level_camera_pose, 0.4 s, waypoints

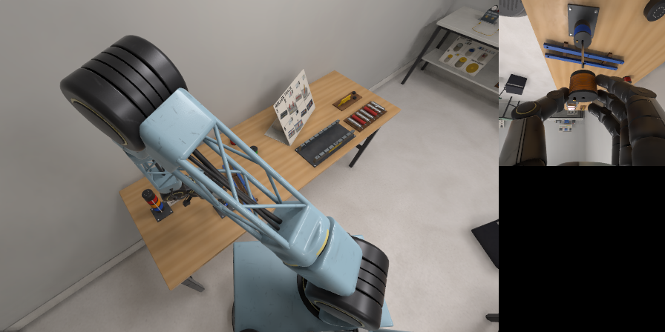R -135 857 470, 44 79 43, -66 -4 75, 42, tips 0 -32 175, 30 31 178, 0 34 178, -30 24 177. Base. Camera 1894, 0 83 56, 100 0 0
R466714367544579543434496575042t500500500i500500500m500500500r500500500 B500500500

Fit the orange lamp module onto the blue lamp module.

R467721368543580542434496575027t500510497i500498499m500489497
